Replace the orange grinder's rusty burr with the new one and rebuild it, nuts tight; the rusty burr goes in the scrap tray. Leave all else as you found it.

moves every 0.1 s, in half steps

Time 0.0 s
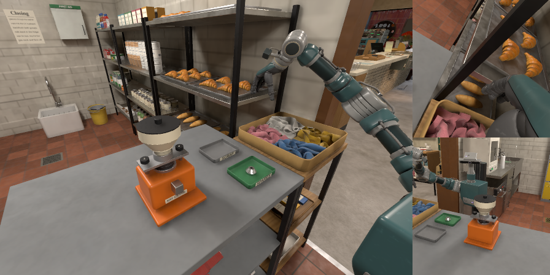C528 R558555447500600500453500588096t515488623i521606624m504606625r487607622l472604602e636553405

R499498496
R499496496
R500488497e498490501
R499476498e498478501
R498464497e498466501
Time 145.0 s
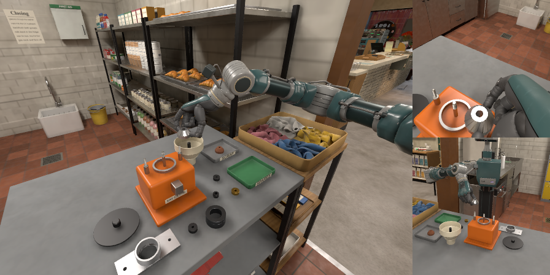C528 R481564370471586458420502559021t516523607i517572608m506545562r490543556l478541551e595546399

R430492473501462501500
R433508476501464501500
R441524479500466500500
R459538483500470500500
R479540490500478503500
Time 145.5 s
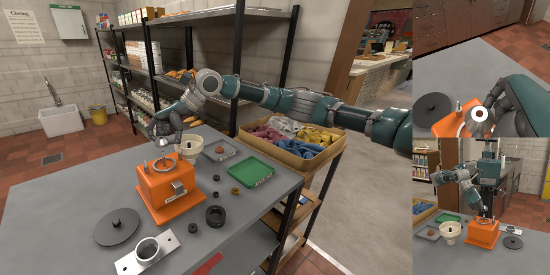C528 R467570365485586451405502532021t516523607i517572608m506545562r490543556l478541551e578549392

R493532496501486501500
R500514497
hold
hold
R500500497
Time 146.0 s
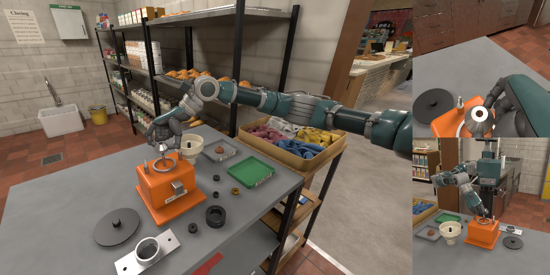C528 R467573365487586451404502528021t516523607i517572608m506545562r490543556l478541551e577552391

hold
hold
R503502497
R504504499
R504508499
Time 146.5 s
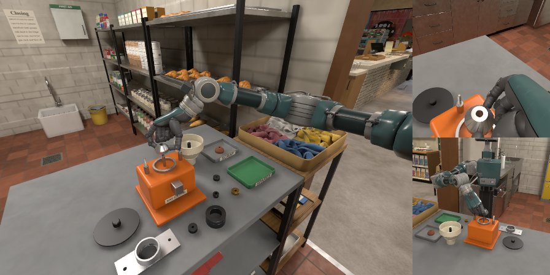C528 R467574365487586451404502528021t516523607i517572608m506545562r490543556l478541551e577553391

R503508497
R502510496
R500510497
R500510497
R500510497
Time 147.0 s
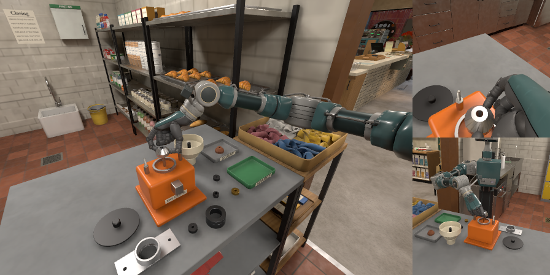C528 R467577365487586451404502528021t516523607i517572608m506545562r490543556l478541551e578554391

R502510496e500502500
R502510496e500502500
R500508497e500500500
R500510497
R500508497
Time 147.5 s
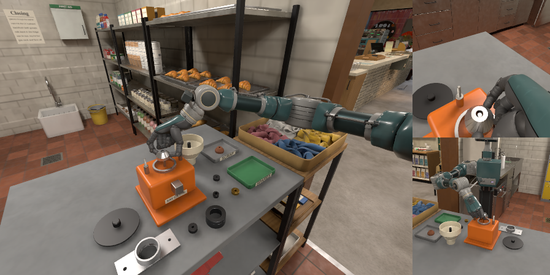C528 R467580365487586451404502528021t516523607i517572608m506545562r490543556l478541551e578555392

R501510499
R500510497
R500510497
R500510497
R500510497
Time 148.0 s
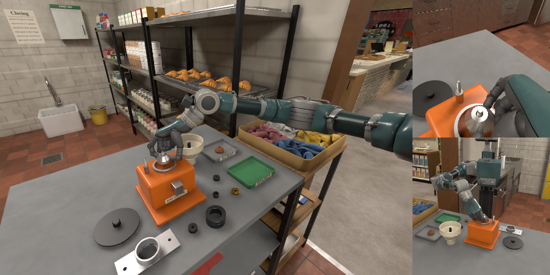C528 R467583365487586451404502528021t516523607i517572608m506545562r490543556l478541551e578556391

R500510497
R500510497
R501510499
R501510499
R500510497
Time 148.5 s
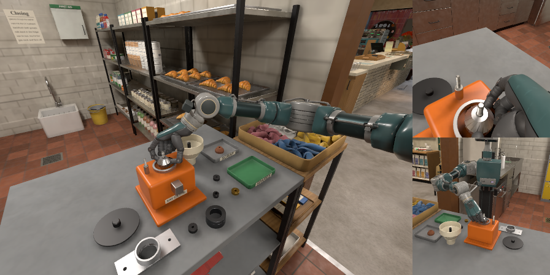C528 R467586365487586451404502528021t516523607i517572608m506545562r490543556l478541551e579558391

R500508497
R500506497
hold
R500498497
hold
hold
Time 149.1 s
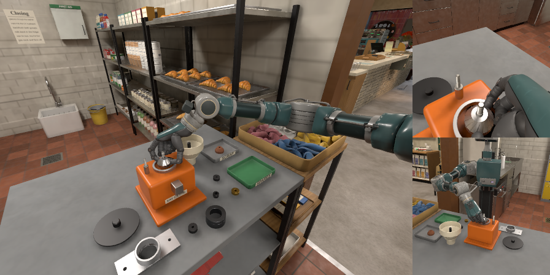C528 R467586365487586451404502528021t517523607i517572608m506545562r490543556l478541551e579558391

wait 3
R500500497t501508497i501493497
Rt500499500i500499500
Ri500501500
Rt500498500i500502500
Rt500498500i500503500
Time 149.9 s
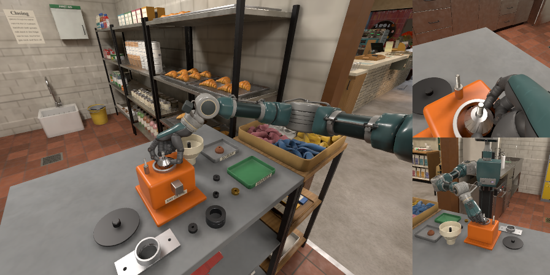C528 R467586365487586451404502528023t517521607i517573608m506545562r490543556l478541551e579558391

Rt498497500i499503500
Rt498495500i499506500m500499504r500500503l500500502
Rt498495500i499506500m500499506r500499504l500499503
Rt499494500i499507500m500500507r500498507l501498506
Ri499508501m500500506l500499503
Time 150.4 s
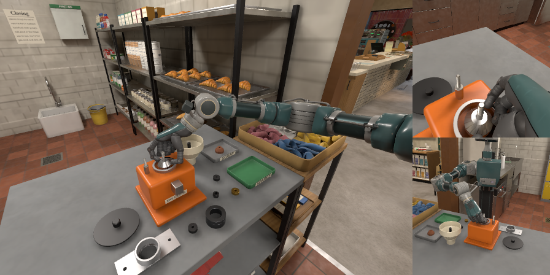C528 R467586365487586451404502528024t516520606i517573607m506544568r490541560l478540554e579558391

Rt499493500m500500506r500500504
Rt499492500i498509501r500500502l500500502
Rt499491500i498510501r500500502
R501498499
Rt499490500i498511502r500500502l500500502
R501496499t499489500i498512502r500499501
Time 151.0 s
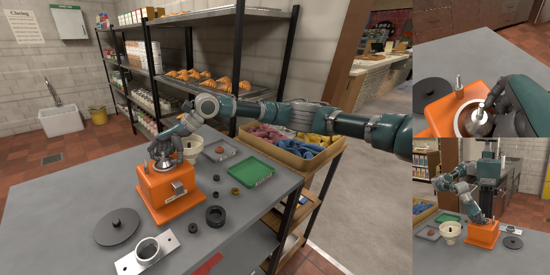C528 R467586365488586451404502528024t516520607i516574607m506544574r490541566l478540559e579558391

R501480499t500488500l501500501
R500454497t500487499i498513501
R501428499t500491499i499506501
R502422496t501504498i501495499
R500436494t501506498i501492499
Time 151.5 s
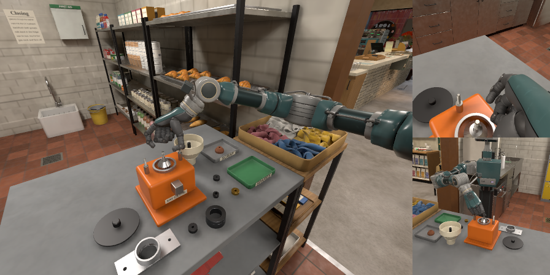C528 R467572365487586451404502528035t516513608i515582608m506544574r490540566l479540559e578553392

R500468494
R500492497t500502499
Ri500499500
hold
Rt500500501i500500502
Rt501496508i499506510
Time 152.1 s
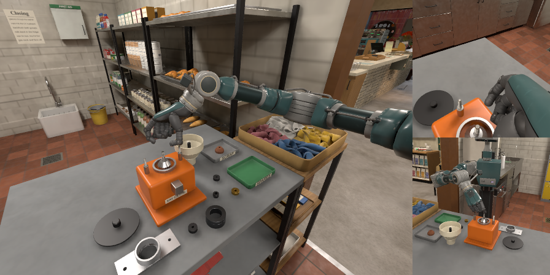C528 R467570365487586451404502528030t516516607i516578609m506544574r490540566l479540559e577551391

Rt502487515i498517516
Rt498477515i499522514
Rt499477508i501516506
Rt499486502i502510500
Rt500493499i501504499
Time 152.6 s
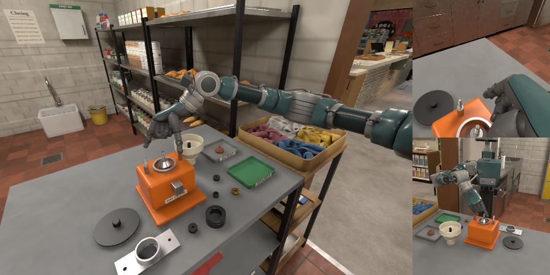C528 R467570365487586451404502528068t516489624i515602625m506544574r490540566l479540559e577551391

hold
hold
R523492495504506499500t499506501i499493501
R547486491509512495500t500512502i500489502
R572482489516520490500t500512501i500489501e556468527
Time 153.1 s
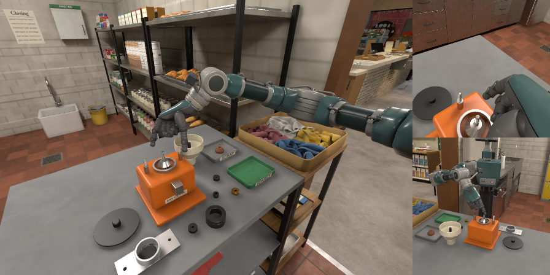C528 R474568364486588455406503534059t515496625i515597625m506544574r490540566l479540559e581549393

R589490487519524488500t500512500i500489500
R597502485520526486500t500510500i500488500
R595520487520526486500t500511500i500488500
R585542488520526486500t500512500i500488500
R574558488520526483500t500510500i500488500
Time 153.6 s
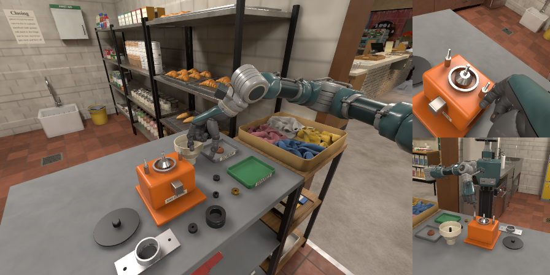C528 R498574363488596475418504557033t515513625i515578625m506544574r490540566l479540559e596544399

R560576487520526483500t500509500i500493500
R546588490522528485500t500508500i500495500e493516498
R530596491520528486500t500501499i500496499e472520491
R517594492520526486500t500509498i501486497m500500498r500501498l500500499
R507584493516520488500t500502500i500498500m500500501r500501500l500499501
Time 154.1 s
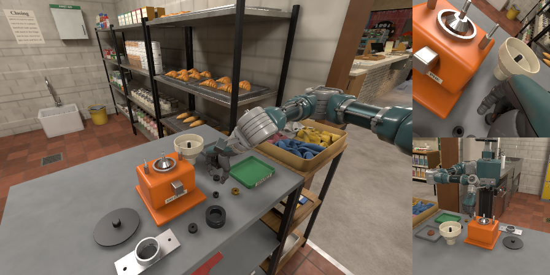C528 R507597362497600495434501575016t515524624i516565624m506544573r490540565l479540559e592549398

R503566494513516490500t500509499i500494499m500500499r500500499l500499500
R502536496t499498501i499506502m500500501r500500501l500500501
hold
Rt500496501r500500501
R500500497
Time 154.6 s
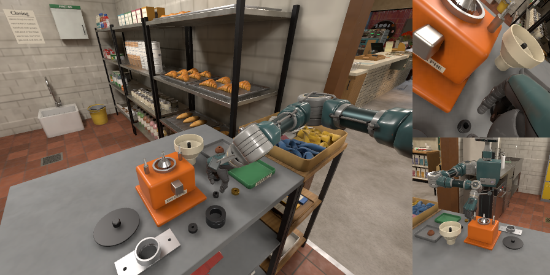C528 R508604362500600499438500579019t515523625i515570626m507544574r490540566l479539560e588553396

R500502497
R499510496
R497520497
R497530497
R500532497
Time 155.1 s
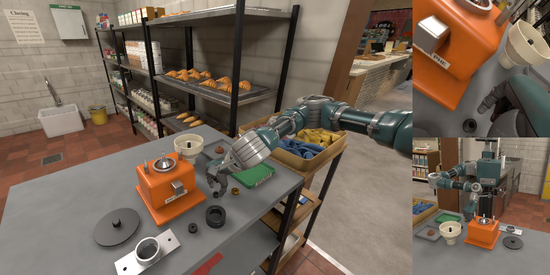C528 R507609362500600499438500579019t515523625i515570626m507544574r490540566l479539560e587555395

R500528497
R500520497
R500510497
hold
hold
Rt500505500i500495500
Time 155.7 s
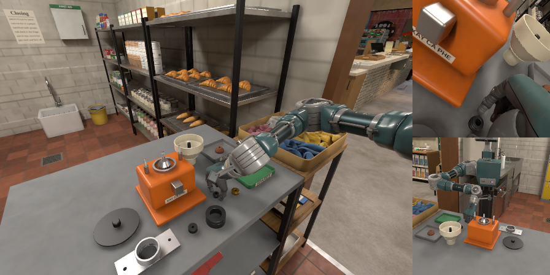C528 R507613362500600499438500579019t515523625i515570626m507544574r490540566l479539560e587558395

Rt500507500i500493500
Rt500507500i501493500
Rt500506500i501492500
Rt500505500i501492500
Rt500505499i501492499
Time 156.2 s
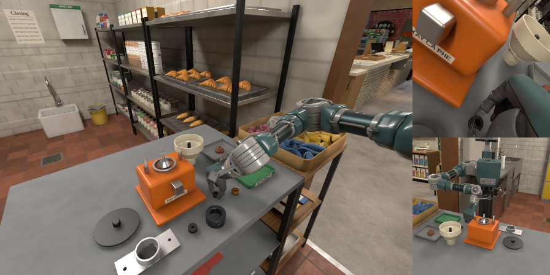C528 R507613362499600500438500579007t515531625i515562627m507544574r490540566l479539560e587558395

Ri501493498
Rt501510497i502489496m500500498r500500498l500500498
Rt501515495i502485494m500500497r500500497l501500497
Rt501516495m500500497
Rt501511497i501490497m500500497r500500497l501501497
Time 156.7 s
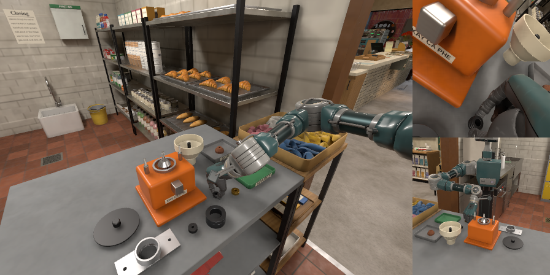C528 R507613362500600499438500579005t514532624i516560626m507544571r490540563l479539557e587558395

Rt501506498i501494498m500500497r500500497
Rt502507498m500500497l500500498
Rm500500497r500500497l500500498
Rm500500497r500501498l500500498
R500496497e497490500
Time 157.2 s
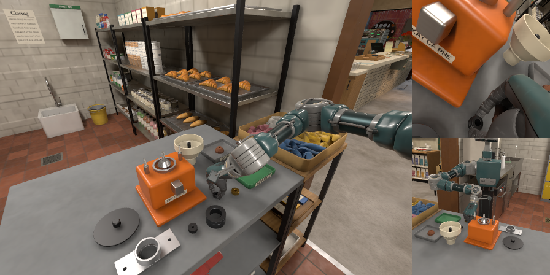C528 R507613362500600499438500579006t515531624i516560625m507544566r490541559l479540553e587558395

R500474497
R496446498m500500499r500501499l500501499
R489416500
R477398499
R463396499e472446494
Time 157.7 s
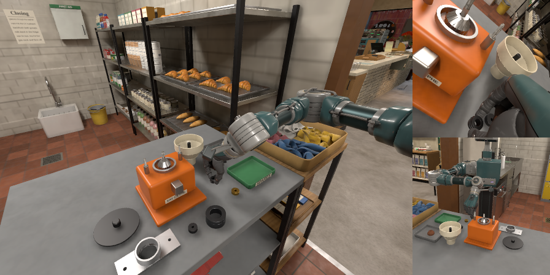C528 R504594362500600499438500579006t515531624i516560625m507544565r490542558l478541552e585550395

R450400500e461444488
R436408503
R425416503
R414428505
R408440505t501509498i501493498
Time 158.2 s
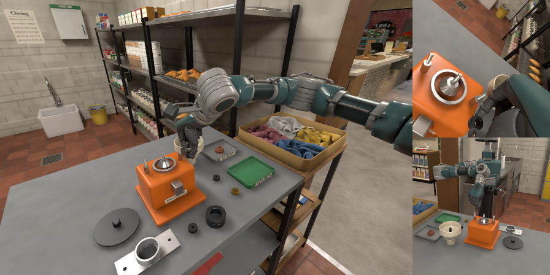C528 R484572364500600499438501579006t515531624i516560625m507544565r490542558l478541552e572537389

R405456505
R411472505t501510498i501491498m500501499r499501499e440476452
R433492503t501511497i501490497m500501498r499501498l500500499e457490464
R462508501t501512496i502488496e474502478
R484512501t501513496i502486496l500501499
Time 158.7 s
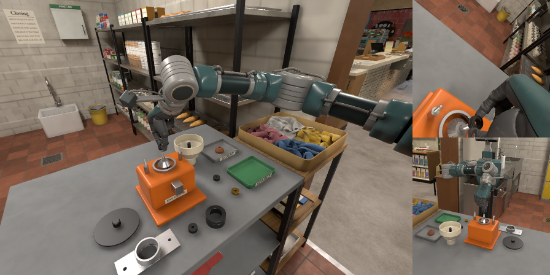C528 R467568365500600499438501579006t515532624i515560626m507545564r490542557l478541552e559533379

Rt501509497i501491497m500500499
R500500497t501507498i501493498
Rm500500501r500500501l501499501
hold
Rm500499502
R503502497
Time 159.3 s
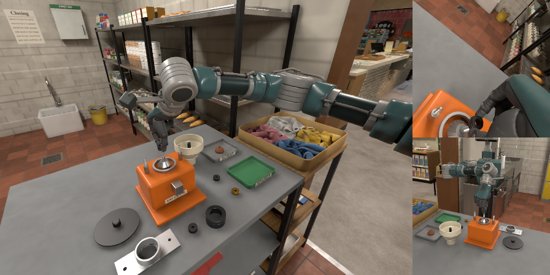C528 R466569365500600499438500579006t515532624i515561626m507545564r490542557l479541552e558533378

R507504496
R507508496
R504508496
R500510497
R500510497
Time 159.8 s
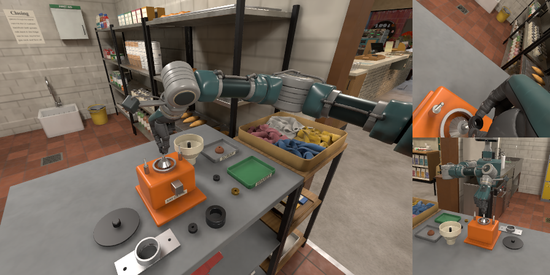C528 R467571365500600499438500579006t515532624i515561626m507544565r490542557l479541552e559535379

R500510497
R501510499
R501510499
R502510496
R502510496
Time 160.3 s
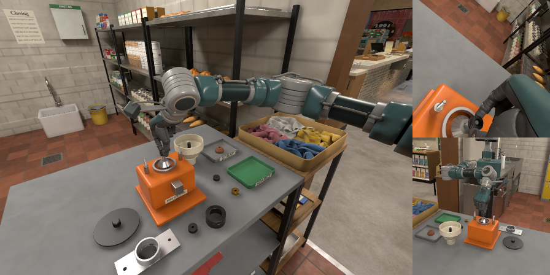C528 R467574365500600499438500579006t515532624i515561626m507544565r490542557l479541552e559536379

R500510497
R500510497
R500510497
R500508497
R500508497
